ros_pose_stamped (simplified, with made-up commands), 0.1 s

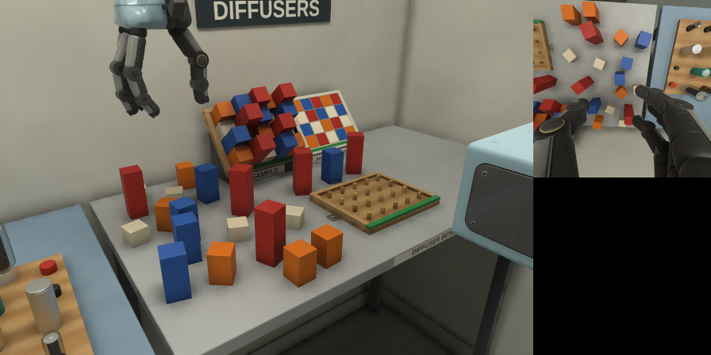R 678 290 1152, 0 0 -100, 0 100 0, 101, tips 0 -69 180, 30 30 184, 0 56 182, -30 30 184. Base. Camera 22 512 1286, 77 -50 -40, -55 -83 -2
pose: {position: {x: 0.6778, y: 0.2901, z: 1.1523}, orientation: {x: 0.000, y: -1.000, z: 0.000, w: 0.000}}
gripper: {position: 0.1013}
thumb: {thumb_x: 0.0000, thumb_y: -0.0689, thumb_z: 0.1801}
index: {index_x: 0.0303, index_y: 0.0304, index_z: 0.1836}
middle: {middle_x: 0.0000, middle_y: 0.0557, middle_z: 0.1824}
ring: {ring_x: -0.0303, ring_y: 0.0304, ring_z: 0.1836}
base: {forward: 0.0000, left: 0.0000, turn_left: 0.000}

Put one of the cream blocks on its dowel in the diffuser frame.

gripper: {position: 0.0877}
thumb: {thumb_x: 0.0000, thumb_y: -0.0589, thumb_z: 0.1802}
index: {index_x: 0.0303, index_y: 0.0164, index_z: 0.1806}
middle: {middle_x: 0.0000, middle_y: 0.0507, middle_z: 0.1814}
ring: {ring_x: -0.0303, ring_y: 0.0164, ring_z: 0.1806}
base: {forward: 0.0001, left: 0.0000, turn_left: 0.000}
